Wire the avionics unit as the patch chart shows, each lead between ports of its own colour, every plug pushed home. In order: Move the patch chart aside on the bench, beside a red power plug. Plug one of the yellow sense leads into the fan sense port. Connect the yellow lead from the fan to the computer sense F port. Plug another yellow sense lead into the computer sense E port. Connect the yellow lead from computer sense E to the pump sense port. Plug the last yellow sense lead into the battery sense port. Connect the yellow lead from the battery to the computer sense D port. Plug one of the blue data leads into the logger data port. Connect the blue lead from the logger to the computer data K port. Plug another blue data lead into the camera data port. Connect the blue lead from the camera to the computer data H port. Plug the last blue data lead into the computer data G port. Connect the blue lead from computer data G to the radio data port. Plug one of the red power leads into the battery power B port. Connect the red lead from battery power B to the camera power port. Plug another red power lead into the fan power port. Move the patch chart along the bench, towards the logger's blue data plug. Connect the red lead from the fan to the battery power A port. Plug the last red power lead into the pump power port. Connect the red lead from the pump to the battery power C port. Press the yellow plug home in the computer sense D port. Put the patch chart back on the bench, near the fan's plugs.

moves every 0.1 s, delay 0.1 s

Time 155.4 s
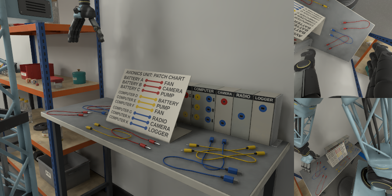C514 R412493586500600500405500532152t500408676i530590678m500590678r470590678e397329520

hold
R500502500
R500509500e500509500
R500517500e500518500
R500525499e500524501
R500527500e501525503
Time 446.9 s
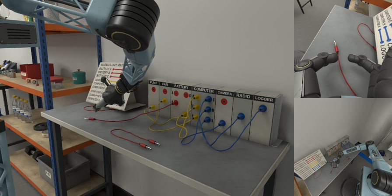C514 R434580544436561547549485586024t500475658i530623659m500523660r470625657e488485408

R495516504500483497500
R498509502
R499503500500497499500
hold
hold
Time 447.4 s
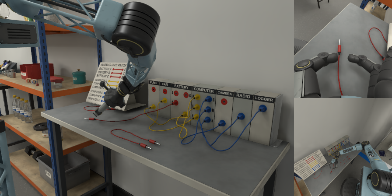C514 R431586545430563532528483594024t500475658i530623659m500523660r470625657e489489420

R486505503500499500500
R474511505500497500500e499509513
R473519505500497500500e497515515
R483524503500498500500e495517511
R492522501e495515507
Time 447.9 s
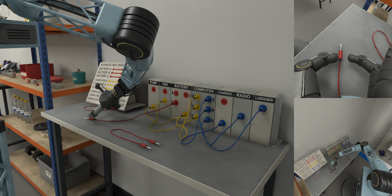C514 R423590547429563530525483595024t500475658i530623659m500523660r470625657e488492424

R496517501e496512504
R499510500
hold
Rt500499501
hold
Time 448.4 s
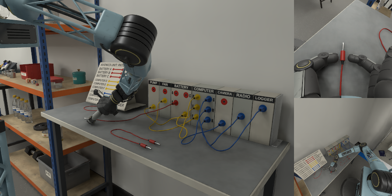C514 R421597547428563529524484596023t500476657i530623659m500523660r470625657e487496427

hold
R502502500t500498502
R503501501t500501501i500502498m500498500
R503501501t500504501m500495500
R502501500
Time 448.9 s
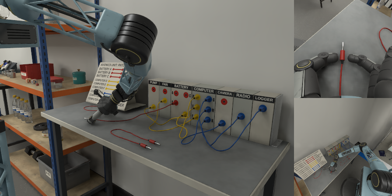C514 R422597547429564529524484596022t500476658i530623659m500522660r470625657e487496427

Rt500504500m500495500
Rt500504500m500495500
Rt500504500m500495500
Rt500504500m500495500
Rt500504500m500495500
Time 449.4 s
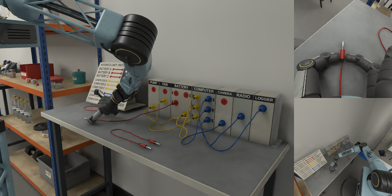C514 R422597547429564529524483596009t500481658i530622659m500514660r470625657e487496426

Rt500504500m500495500
Rt500503498i500502498m500494497
Rt500511493i500499501m500482488r500497503
Rt500518487i500496504m500472478r500493506
Rt500520486i500493506m500469475r500491508
R500499500t500522485i500491506m500467474r500492506
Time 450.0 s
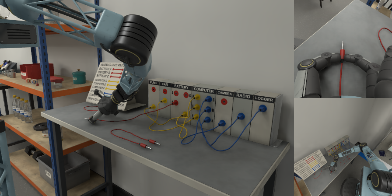C514 R422597547429563530524483595006t500483659i530621661m500512661r470623659e487496426

R500496500i500492506r500491506
R501491500t500520486i500492505m500468476r500493505
R503487499t500521486i500492505
R505484499t500520486i500493504
R507483499t500517489i500492505m500473481r500500499
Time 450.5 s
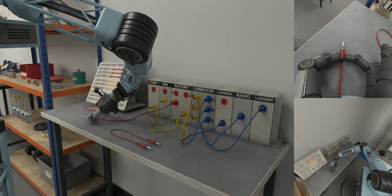C514 R423594547429563530524482595006t500483659i530607670m500512661r470606672e487494425

R505488499t500514491i500491504m500477485r500498501e501495495
Rt500511493m500482489
Ri500497501r500504497
Ri500496501r500506496
hold
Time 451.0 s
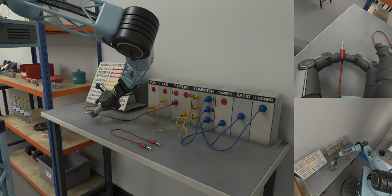C514 R425589547429563530524483595006t500483659i530596676m500512661r470600675e488491424

Ri500498501r500507495e504489507
Re508476515
Re509470519
Re507473519
Re506474518
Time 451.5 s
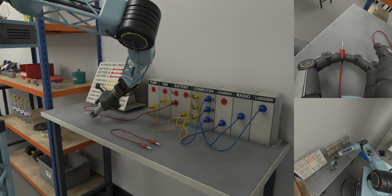C514 R425589547429563530524483595006t500483659i530594677m500512661r470601675e491484429

Re505475517
Re504476517
Re503477518
Ri500501499e502478518
Re501480519
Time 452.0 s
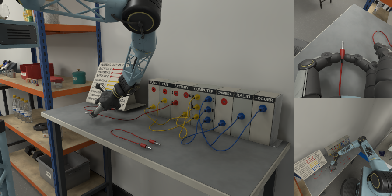C514 R425589546429563530525483595006t500483659i530593677m500512661r470601675e493471438

Re500481520
R500500500e500481518
Re499482520
Re499483517
Re498484519
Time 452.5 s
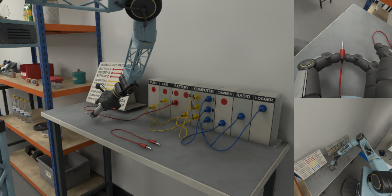C514 R425589546428563530525483595006t500483659i530594676m500512661r470601675e493462448

hold
Re498483519
hold
hold
hold
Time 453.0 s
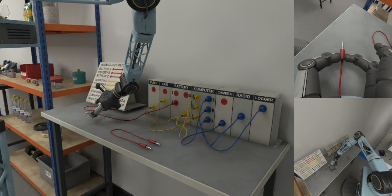C514 R425589547429563530524483595006t500483659i530594676m500512661r470601675e492454456

hold
hold
hold
hold
hold
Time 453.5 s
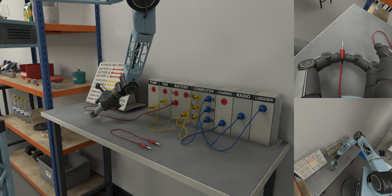C514 R425589547429563530524483595006t500483659i530594676m500512661r470601675e492454456

hold
hold
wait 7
R505489493500505500500
R512479484500510500500
R521476470500514500500m500480486e499447487
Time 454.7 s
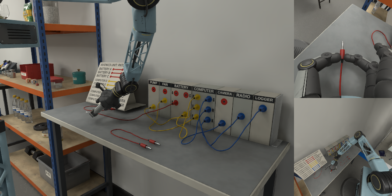C514 R426586545430563533529483594006t500483659i530594676m500512661r470601675e493453454

R527480461500516500500t500510494m500482488e489426520
R535482455499520500500t500511493m500480486e479414545
R544479445499524500500e477418538
R555475436499529499500t500510494m500482488e484428502
R564473432500532497500e490439466
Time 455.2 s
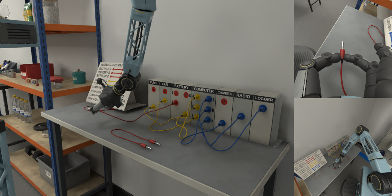C514 R433579531435562544545485588006t500483659i530594676m500512661r470601675e491432455

R566474432500532497500t500512492m500479485r500507496
R557477436499528498500t500515491m500476482
R544483452499522500500t500517490m500473480
R539486466500518501500t500519488m500470477
R543486469500518501500t500518488m500471477
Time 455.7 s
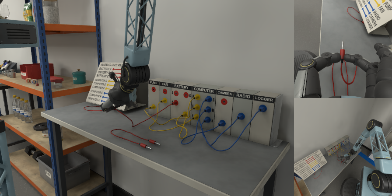C514 R460568503463564567579485559006t500483659i530594676m500512661r470606671e487412431

R545485470500518501500t500515491i500496502m500475482r500499501e491485464
R547485475500519501500t500512493i500495502m500480486e490486470
R549486479500518500500t500511493i500498501e490487473
R551486481500518500500t500514492i500501500m500477484r500501499e491489477
R551486484500519500500t500516490i500503499m500474481e492490480
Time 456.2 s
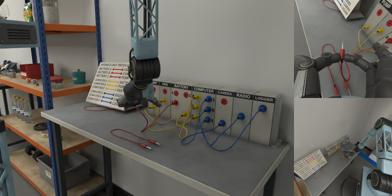C514 R485561490485564575594486531006t500483659i530591677m500512661r470605672e482405413

R552486488500519500500t500518488m500472478
R553487491501519500500t500520487m500469475r500498501
R553487492501519500500t500521485m500467472r500497502
R554488494500519500500r500496502
R554488497500518500500i500501500e497495500
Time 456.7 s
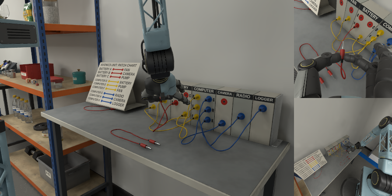C514 R513554484510564577599487498006t500483659i530594677m500512661r470604673e479401405

R554488499500519500500e499495508
R554489499500519500500r500498501
R555489499500519500500r500497501
R555490499500519500500
R555491500500519500500r500497501
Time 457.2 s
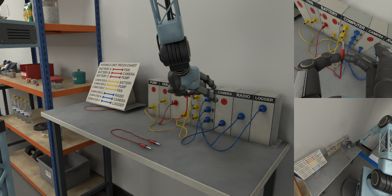C514 R542548482532564570594489466006t500483659i530595677m500512661r470599675e478399407

R554495501500519499500r500496501
R551502502500519499500
R538517506500518500500
R523530511500516500500
R512533513499512499500e514523538
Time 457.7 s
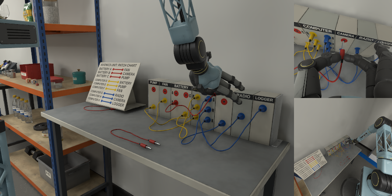C514 R566551483552564557579491439006t500483659i530595677m500512661r470595676e482403415

R508527512499508499500e511520530
R504516507
hold
Rt500520486i500499500m500468474r500499501
Rt500517489i500497501m500472479r500496502
